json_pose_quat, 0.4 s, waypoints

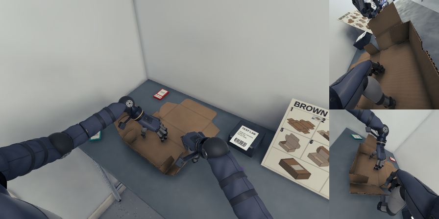R 527 -97 978, 9 10 -99, 62 77 13, 14, tips 17 26 107, 17 67 108, 6 44 74, -9 40 66, -21 39 59. L 604 121 866, 2 -1 -100, -19 98 -1, 84, tips 16 4 124, 21 -94 126, 4 -95 125, -13 -97 121, -27 -96 107. Base. Camera 112 -276 1655, 61 39 -69, 47 -88 -9
{"right": {"position": [0.527, -0.097, 0.978], "rotation": [0.024, 0.333, 0.941, 0.062], "gripper": 0.014, "thumb": [0.017, 0.026, 0.107], "index": [0.017, 0.067, 0.108], "middle": [0.006, 0.044, 0.074], "ring": [-0.009, 0.040, 0.066], "little": [-0.021, 0.039, 0.059]}, "left": {"position": [0.604, 0.121, 0.866], "rotation": [0.008, -0.093, 0.996, -0.006], "gripper": 0.084, "thumb": [0.016, 0.004, 0.124], "index": [0.021, -0.094, 0.126], "middle": [0.004, -0.095, 0.125], "ring": [-0.013, -0.097, 0.121], "little": [-0.027, -0.096, 0.107]}, "base": [0.000, 0.000, 0.000]}

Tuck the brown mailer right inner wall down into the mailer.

{"right": {"position": [0.610, -0.075, 1.002], "rotation": [-0.006, 0.315, 0.949, -0.026], "thumb": [0.017, 0.027, 0.106], "ring": [-0.009, 0.040, 0.067]}, "left": {"position": [0.602, 0.125, 0.845], "rotation": [0.000, -0.093, 0.996, 0.000], "gripper": 0.082, "thumb": [0.015, 0.001, 0.125], "index": [0.021, -0.095, 0.126], "middle": [0.004, -0.096, 0.125], "ring": [-0.013, -0.096, 0.121], "little": [-0.027, -0.097, 0.107]}}
